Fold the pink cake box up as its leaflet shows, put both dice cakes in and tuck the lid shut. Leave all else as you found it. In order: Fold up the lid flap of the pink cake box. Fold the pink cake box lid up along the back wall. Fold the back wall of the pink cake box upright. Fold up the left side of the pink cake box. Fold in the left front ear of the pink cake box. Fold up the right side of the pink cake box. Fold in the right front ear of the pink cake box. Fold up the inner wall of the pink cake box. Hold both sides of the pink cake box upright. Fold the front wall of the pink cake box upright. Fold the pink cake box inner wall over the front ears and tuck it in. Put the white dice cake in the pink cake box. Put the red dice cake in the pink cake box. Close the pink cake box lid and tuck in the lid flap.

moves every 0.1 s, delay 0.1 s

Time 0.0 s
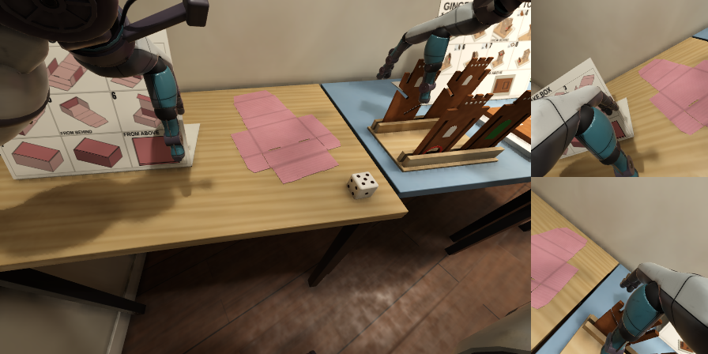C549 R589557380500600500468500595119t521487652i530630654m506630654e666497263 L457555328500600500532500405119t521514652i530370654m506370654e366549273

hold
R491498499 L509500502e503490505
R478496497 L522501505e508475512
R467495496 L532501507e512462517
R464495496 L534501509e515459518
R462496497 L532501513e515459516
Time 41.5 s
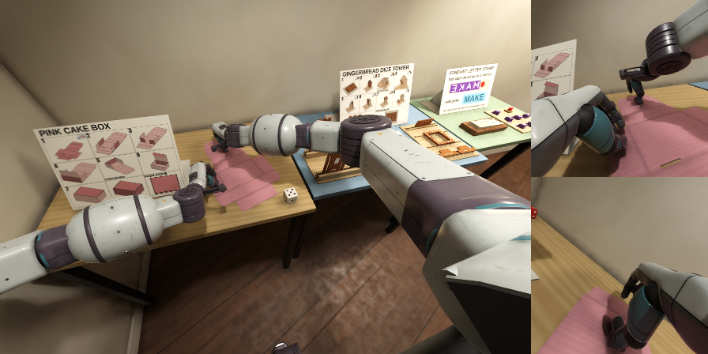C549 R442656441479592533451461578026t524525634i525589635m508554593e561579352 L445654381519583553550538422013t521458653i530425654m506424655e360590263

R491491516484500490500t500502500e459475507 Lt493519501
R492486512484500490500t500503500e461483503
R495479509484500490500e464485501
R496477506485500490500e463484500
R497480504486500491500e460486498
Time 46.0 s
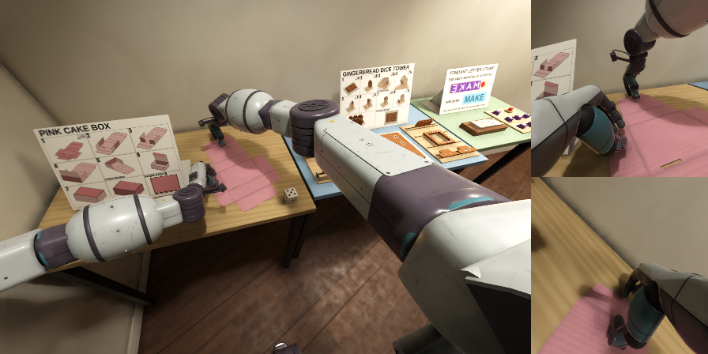C549 R439660446505600493448509585025t524527634i525591636m508554593e530572352 L445654381520583552550537422014t522459653i530425654m506424655e361590263

R501498500505500504500i500497499
R501499499504500503500
Ri500497499
R499501500501500501500 Lt493513503
Ri500496499
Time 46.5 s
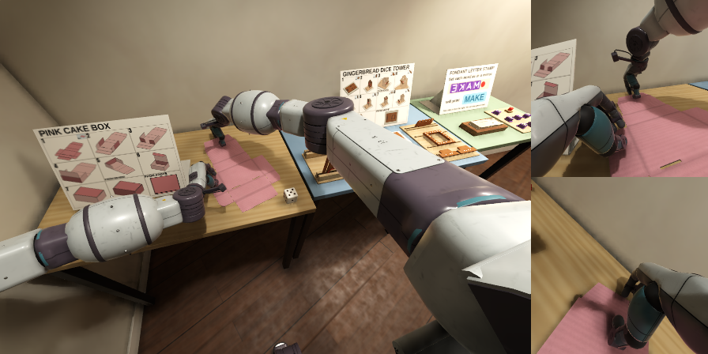C549 R440658446500600500448500585025t524527634i524591636m508554593e538571354 L445654381519583552550537422014t521459653i530425654m506424655e360590262

hold
Ri500496498
Ri501495498 Lt493513501
R500502500503500501500
R501503499508500505500 Lt493514501
R502503498513500508500
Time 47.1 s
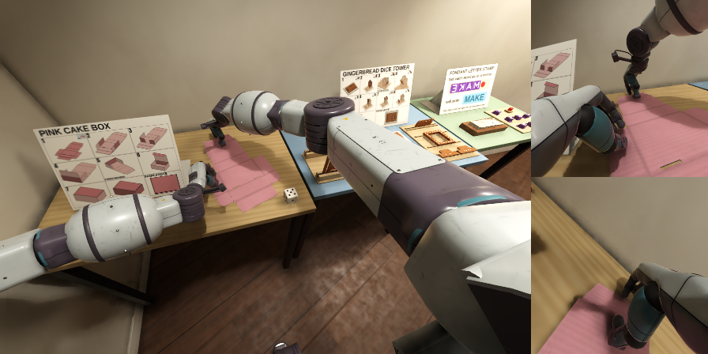C549 R439658446499600502448498585024t524527634i525590635m508554593e539571354 L445654381520583552550537422014t521459654i530425654m506424655e360590262

R502503497515500509500i500499500e532509500 Lt493514501
R501503497514500508500i499502501
R500503497511499507500i499503501
R499500498508499506500
R500499498506500504500
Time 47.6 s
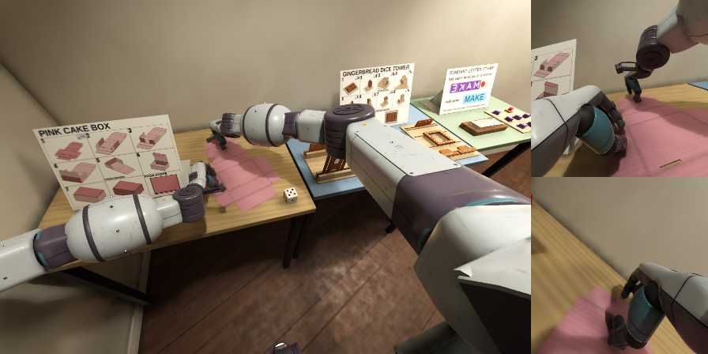C549 R440659445487597522449475582023t524527634i525587635m508554593e553576353 L445654381519583552550537422014t521459653i530425654m506424655e360590262

R501498498504500503500
R503496497
R504494496e511497501 Lt494514502
R503493494e510495501
R504494494e510495501
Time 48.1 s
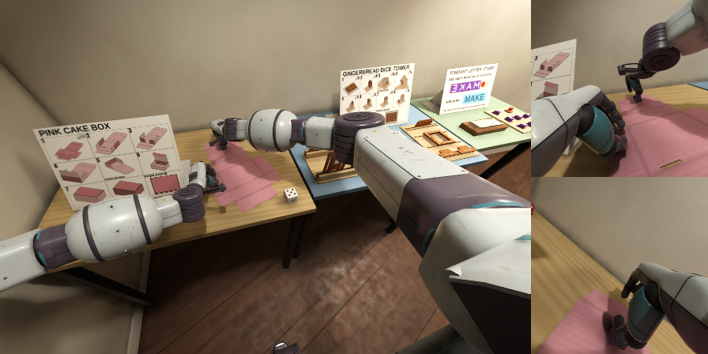C549 R441656444482594529450466580023t524528634i525589635m508554593e559579352 L445654381520583552550537422014t521459653i530425654m506424655e360590262

R504494493
R505496492
R505498492
R505500491
R505501491 Lt494513502
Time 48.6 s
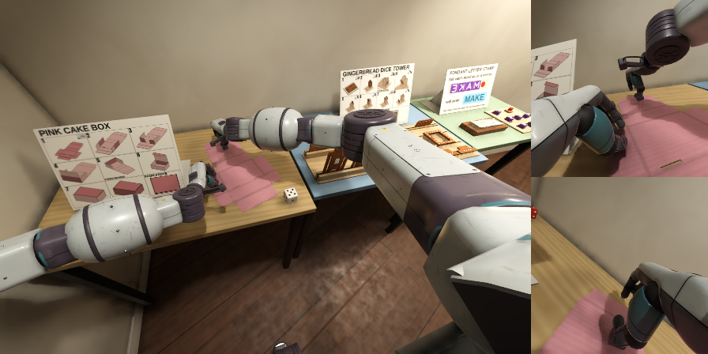C549 R443653439482594529450466580023t524527634i525589635m508554593e565578352 L445654381519583552550537422014t522459653i530425654m506424655e360590263

R505502492
R506503492
R504504494500500500500
hold
hold
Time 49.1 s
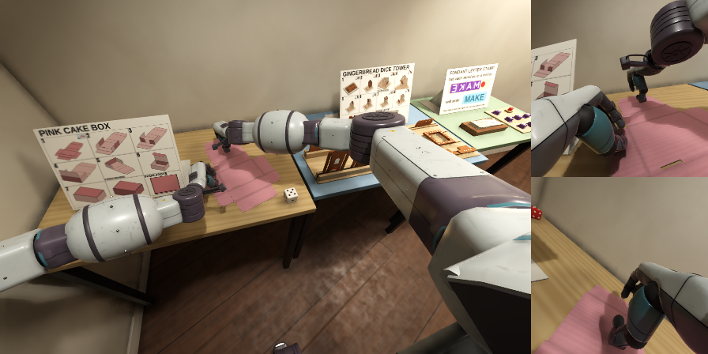C549 R446653435482594529450465580023t524527634i525589635m508554593e570579351 L445654381519583552550537422014t522459653i530425654m506424655e360590262

Lt493513502
hold
hold
R501501508496499498500
R502501515493498495500e486475510 L499508500
R502498520491497494500e480468512 L499504501
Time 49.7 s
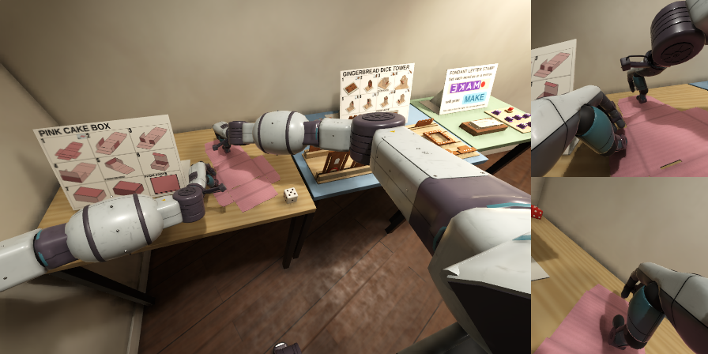C549 R446653435483595528450467580024t524527634i525589635m508554593e569578352 L445654381519583552550537422014t521459653i530425654m506424655e360590263

R501500519491497494500e477470510 L499499501500501500500
R502499519491497494500 L500493501
R501499518491497494500 L500489503499501501500t495509501
R500499518491497494500 L499490518497501503500t498504500e504487515
R498500518491497494500 L497492536494501505500t504493499e511482528
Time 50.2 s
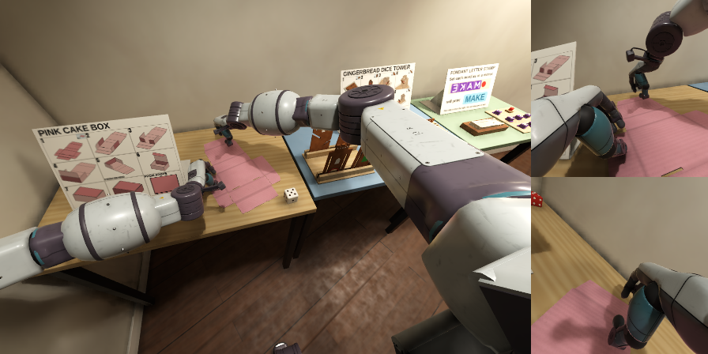C549 R448653443491599514444483581024t524527634i525589635m508554593e558564356 L445652381520583552549537421024t516469655i530425654m506424655e360588262

R497502519492497494500 L495496547493502506500t506490499e516480535
R497504519492497494500 L493500549492502506500t505490499e517481535
R497504519492497493500 L491501548493502506500t503494499e519483533
R496501517492497494500 L491500548494502506500e521484532
R497501509495498496500 L491501547494502505500e523484531
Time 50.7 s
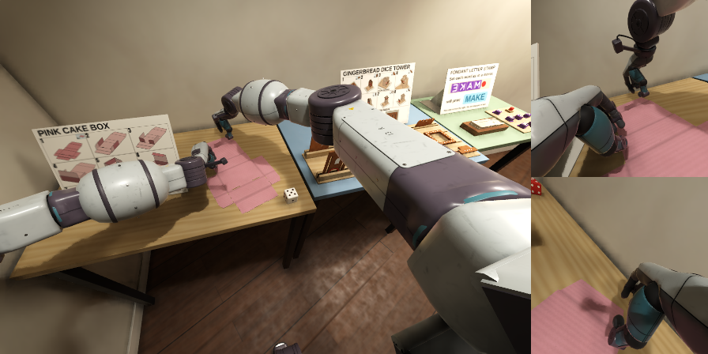C549 R447653451500600499439501579024t524527634i525589635m508554593e538565354 L443649399514590542544533416016t520461654i530425654m506424655e367579278

L491505542495502505500e523488528
L495508528497502504500
R502501501 L499511511
R501507499 L500514500
R499513498 L499513498
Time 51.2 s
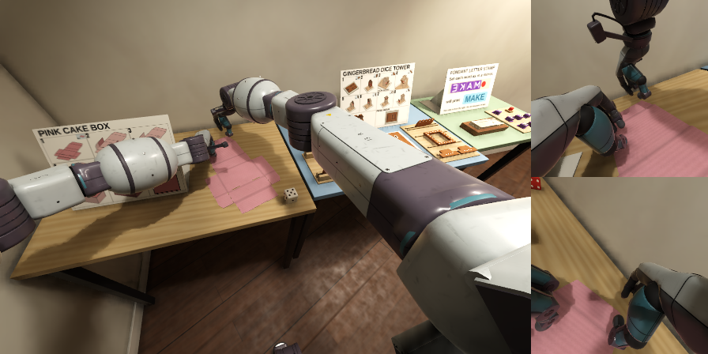C549 R447654455505600493437509577024t524527634i525589635m508554593e526567352 L438652419508594534538529412014t521459653i530425654m506424655e376575289

R498515499 L499509499
R499515500 L499510499
R501513501 Lt499502501
R501510502 L499509501
R499508501 Lt498504501
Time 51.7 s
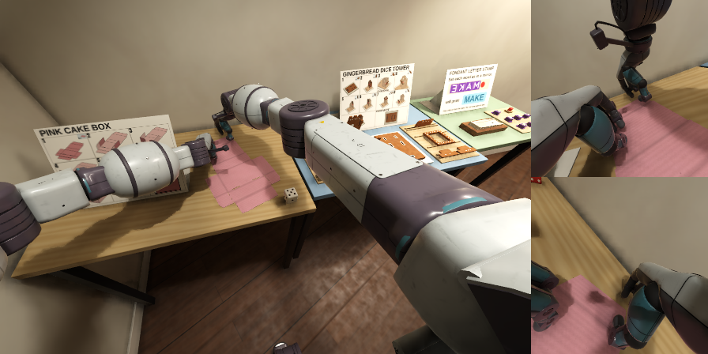C549 R447659455505600493437509577024t524527634i525589635m508554593e523572351 L439655419508593535538529412011t522456652i530425654m506424655e377577290

R498506501 Lt499505501
R499504502 Lt499506501
Lt499507502
R501503499i500501501
R502503497 Lt498508502
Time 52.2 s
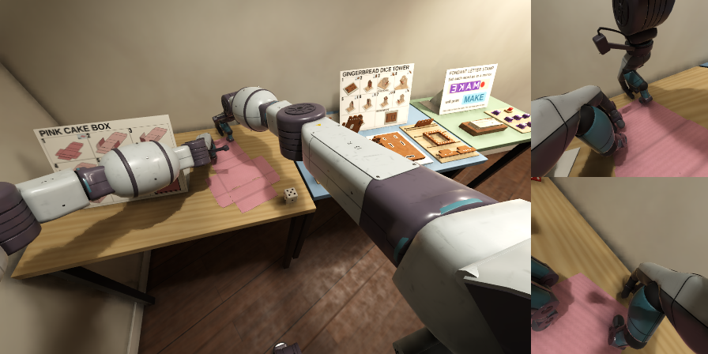C549 R447661455505600493437508577023t524527634i525588634m508554593e521573350 L439655419508594534538529412012t522457652i530425654m506424655e377577290

R504503496
R504503496i499501501 Lt498509502
R504503496
R504503496 Lt498510502
R503503497i500501501
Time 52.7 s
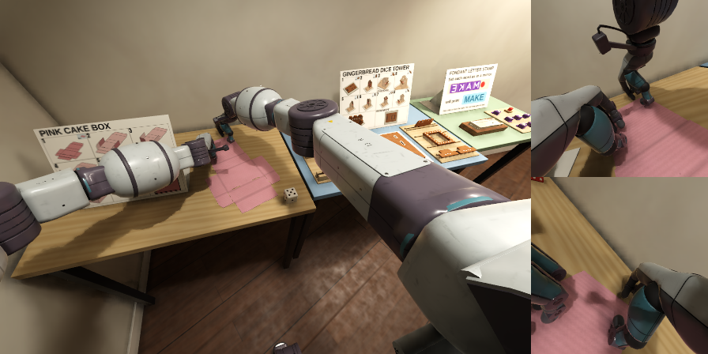C549 R448661453505600494437508577024t524527634i525589635m508554593e529572352 L439655419508594535538529412012t522457653i530425654m506424655e377577290

R502503498i500500501 Lt498511502
R501502500
R501501500 Lt498511503
R501499501 Lt498512503
R501497501
